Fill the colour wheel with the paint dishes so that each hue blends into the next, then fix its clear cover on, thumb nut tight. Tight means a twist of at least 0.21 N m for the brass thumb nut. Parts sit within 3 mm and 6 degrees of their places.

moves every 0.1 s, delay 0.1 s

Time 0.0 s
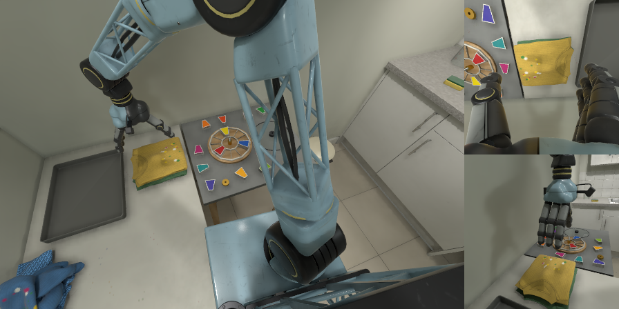C556 R420643364500600500403500476152t500408676i530590678m500590678r470590678e507515318

hold
Ri500503499r500503499
Ri500513494r500513494
Ri500520490r500520490
Ri500528483r500528483
Ri500522485r500522485
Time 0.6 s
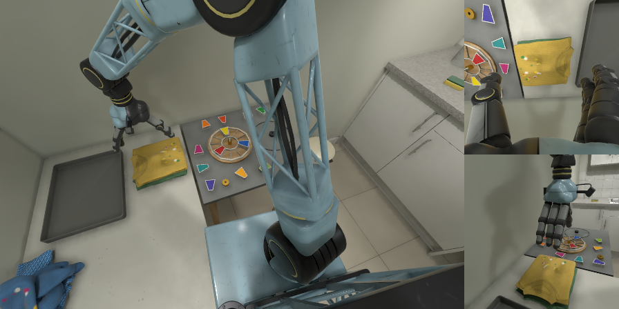C556 R420643364500600500403500476152t500408676i530611668m500590678r470611668e507515318

Ri500512491r500512491
Ri500506495r500506495
hold
hold
R502501502t500504500m500497500
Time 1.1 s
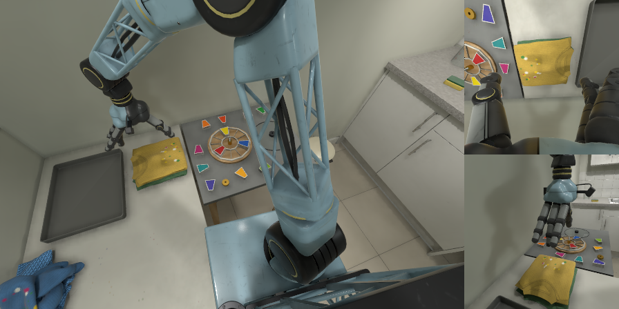C556 R420643364500600500403500476152t500407676i530623658m500590678r470623658e507515318

R504502506t500507500m500493500
R508505512500499500500t500510500m500490500
R512508518501498500500t500510499m500490499
R517511526t500510499m500490499
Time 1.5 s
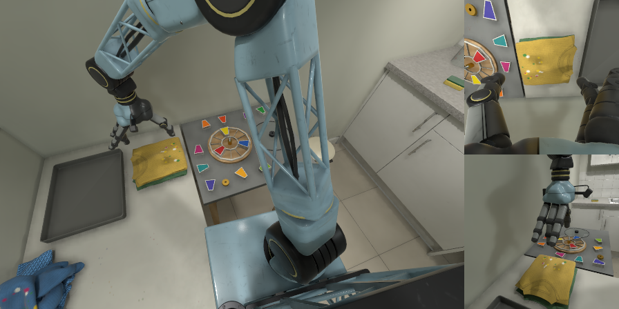C556 R423646369501600501403501475138t500418676i530623658m500579678r470623658e508515320

R520513532501498501500t500508500m500490500
R522514536502497501500t500507500m500490500
R524513537t500506500m500489500
R524513536502498500500t500507500m500489500
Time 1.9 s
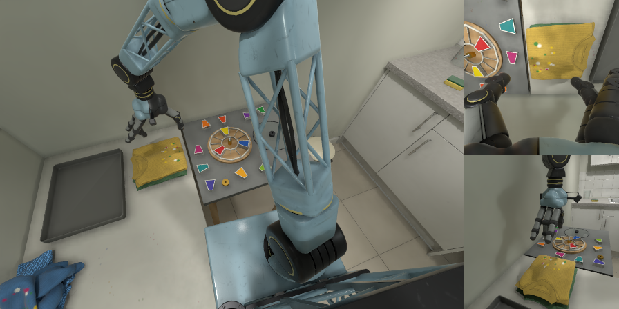C556 R432651384500600502404500472116t500427676i530623658m500567678r470623658e511518327

R523513535502497501500t500507500m500489500
R520512530502498501500t500508499m500489500
R516510524501499500500t500508499m500488500
R511507517501499500500t500509500m500488500
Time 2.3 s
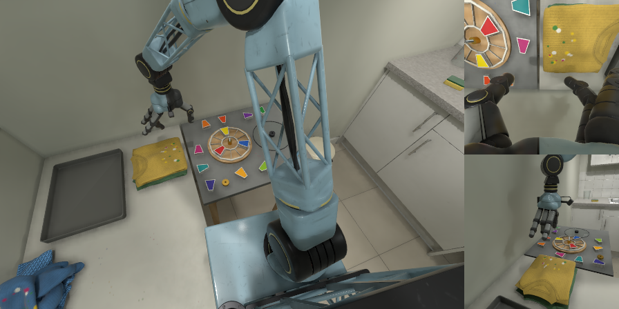C556 R441657398499600504405500469094t500435676i530623658m500553678r470623658e514521333

R507504511t500509500m500488500
R504501505t500509500m500490500
Rt500509500m500495500
Rt500509500m500496500
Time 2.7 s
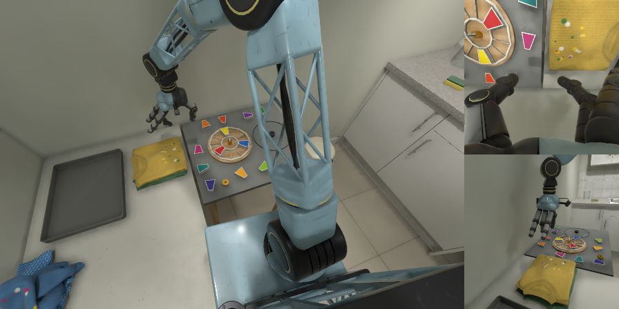C556 R443658401499600505405500468073t500445676i530623658m500541678r470623658e514521334

Rt500510500
Rt500511500
Rt500502500m500496500
Rt500507499i500499501m500486497r500499501
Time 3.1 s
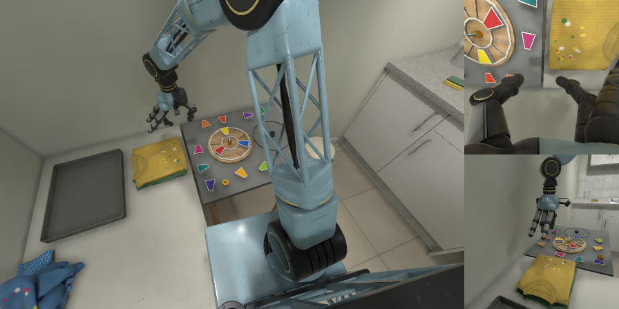C556 R443658401499600505405500468060t500455676i530623658m500538678r470623658e514521334

R501500501t500502500i500501499m500498500r500501499
R502502504501499500500t500505500
R505505508t500505500i500502498r500502498
R510508514501499500500t500502500i500501499m500498500r500501499
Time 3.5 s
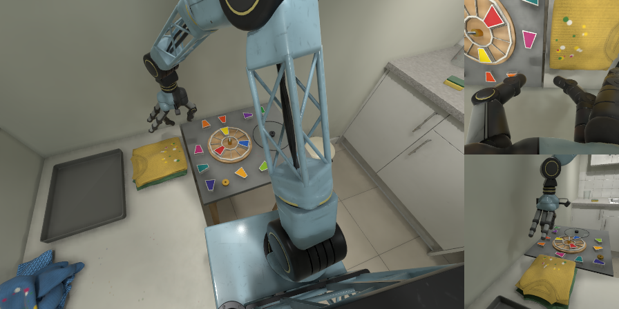C556 R444659402499600506405501468053t500459676i530623659m500535678r470623659e514522335

R514511521502498501500t500501500i500502498m500501500r500502498
R518515528502497501500t500501500m500499500
R522517533502497501500i500503497m500502500r500503497
R524520535503497501500
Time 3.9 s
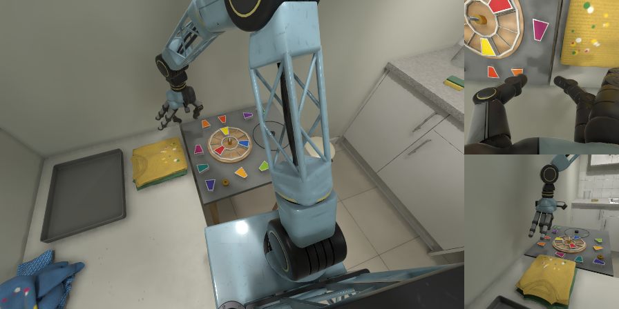C556 R451665414497600508407500464052t500460676i530622659m500535678r470622659e517526342

R524520534503497501500t500501500i500504496r500504496
R522519534503497501500
R521521535503498501500
R518527531503498501500
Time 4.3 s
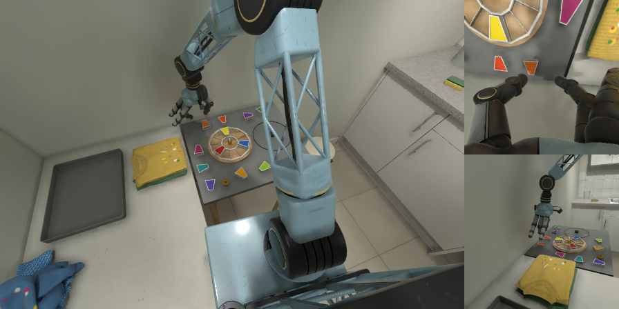C556 R461674430496599511408501460052t500461676i530622659m500536678r470622659e521532352

R513531525
R507529517
R503524510501500501500
R500516504
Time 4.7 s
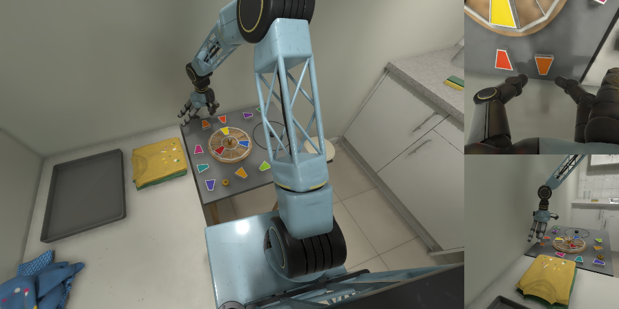C556 R465686438495599512409500459052t500461676i530622659m500536678r470622659e521540360

R500509502
hold
hold
hold
R500500500
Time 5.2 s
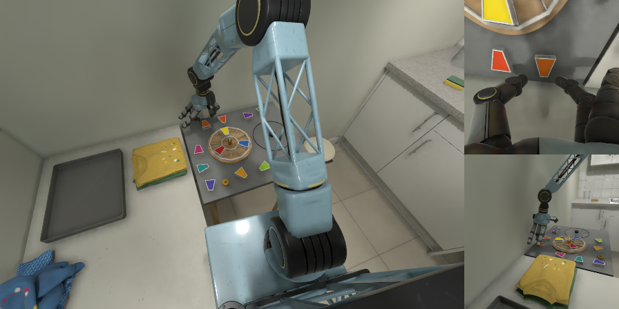C556 R465689438494599513409500459052t500461676i530622659m500536678r470622659e521542361

R500501500
R500502499
R500504497
R499505497
R499505497
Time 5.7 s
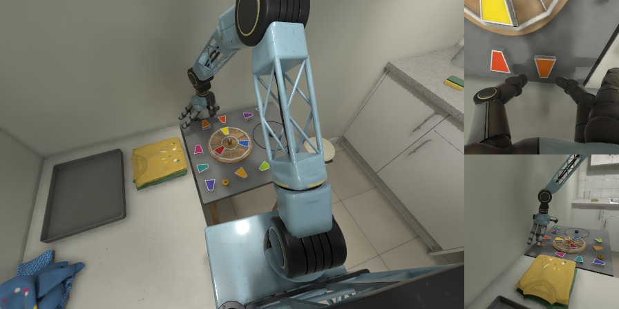C556 R465690438494599513409500459052t500461676i530622659m500536678r470622659e520542362

R499505497
R500505498
R500504499
R499504499500499499500
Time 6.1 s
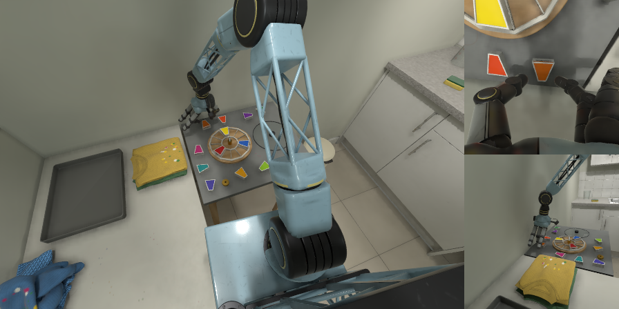C556 R464692437494599513409500459052t500461676i530622659m500536678r470622659e519543362

R499505498
R499505498500500500500
R500505499
R500504499
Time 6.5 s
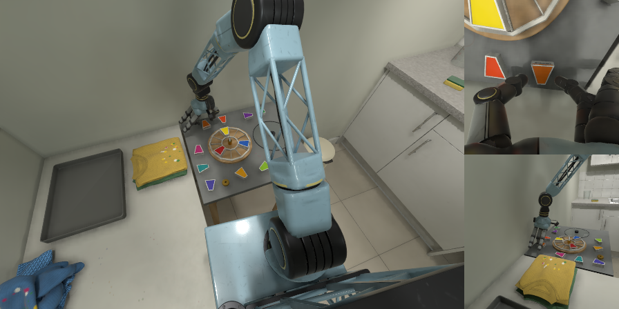C556 R464694436495599513409501459052t500461676i530622659m500536678r470622659e518544363

R500505499
R500505499
R500505499
R500505499
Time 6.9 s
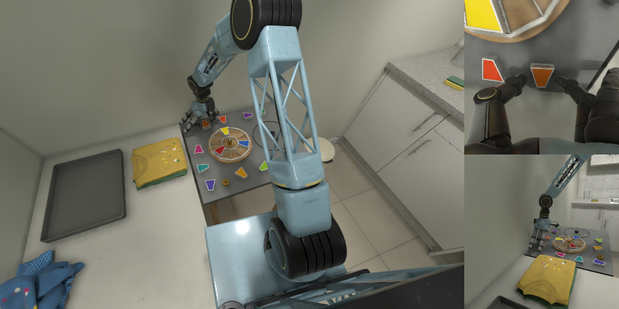C556 R464697436495599513409501459052t500461676i530622659m500536678r470622659e518545363

R500505500
R500504500
hold
hold
